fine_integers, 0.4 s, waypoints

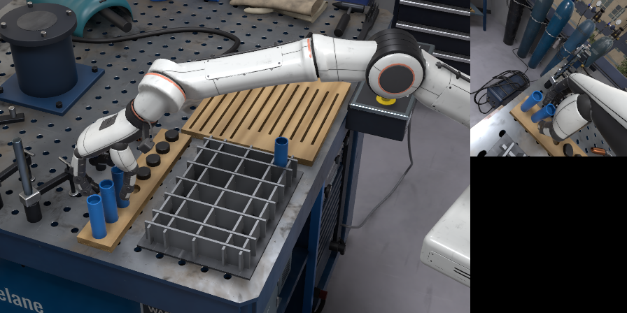R 738 515 96, 0 0 -100, 86 51 -1, 42, tips 21 35 177, 34 98 178, 9 98 178, -14 57 94, -30 55 85. Base. Camera -189 1246 1129, 49 -60 -63, -78 -63 0
73755,51466,9569,-15559,-27277,94,4176,2137,3469,17680,3417,9766,17846,934,9785,17832,-1421,5738,9364,-3024,5520,8471,0,0,0

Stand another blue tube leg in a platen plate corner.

73746,51467,9554,-15561,-27273,105,2627,2150,4273,17681,3346,8728,17853,933,8860,17838,-1429,5731,9369,-2985,5526,8447,-17,-11,0
